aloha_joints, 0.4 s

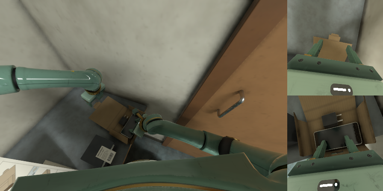R joints 22 21 -66 106 38 -69 -149, 343 31 826, 32 48 -82, 83 -55 0, 59. L joints 91 36 -115 101 92 -91 -23, 477 238 935, 18 28 -94, 84 -55 0, 76. Torso joints 406. Base. Head -5 54. Camera 117 -6 1433, 59 -5 -81, -9 -100 0
[1.587, 0.632, -2.002, 1.762, 1.608, -1.594, -0.410, 0.69, 0.392, 0.374, -1.151, 1.849, 0.655, -1.208, -2.600, 0.54, 0.406, 0.000, 0.000, 0.000, -0.091, 0.940]

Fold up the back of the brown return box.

[1.419, 0.692, -1.889, 1.483, 1.683, -1.337, -0.871, 0.69, 0.394, 0.371, -1.154, 1.836, 0.659, -1.200, -2.607, 0.54, 0.406, 0.000, 0.000, 0.000, -0.090, 0.940]
